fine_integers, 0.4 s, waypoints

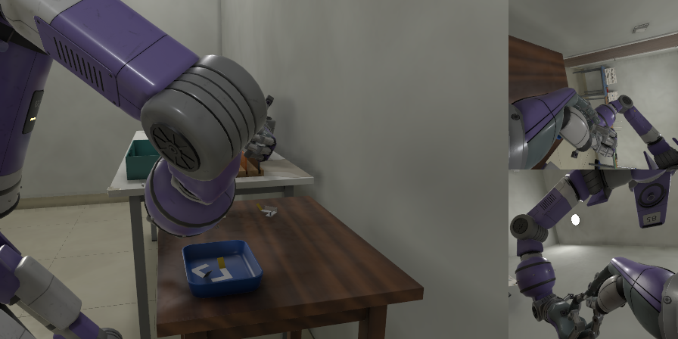R 374 68 208, 73 68 -4, -17 24 95, 0, tips 15 40 124, 24 53 125, 6 54 125, -11 43 56. L 399 74 218, -76 -59 27, -45 78 42, 14, tips 15 -31 124, 24 -61 125, 6 -60 125, -10 -41 61. Base. Camera 256 -712 331, 21 95 -23, 98 -22 0
37419,6839,20833,4760,17874,15080,0,1491,4027,12389,2380,5301,12509,641,5404,12473,-1078,4289,5564,39856,7356,21794,6848,-11060,1692,1429,1505,-3109,12360,2396,-6064,12529,633,-6014,12530,-980,-4060,6089,0,0,0

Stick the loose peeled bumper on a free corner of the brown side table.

37415,6830,20833,4766,17870,15083,175,1483,3790,12409,2411,5453,12515,665,5602,12496,-1080,4292,5557,39844,7373,21793,6844,-11058,1687,55,1509,-4014,12155,2301,-5549,12358,610,-5441,12317,-979,-4109,5766,10,9,3
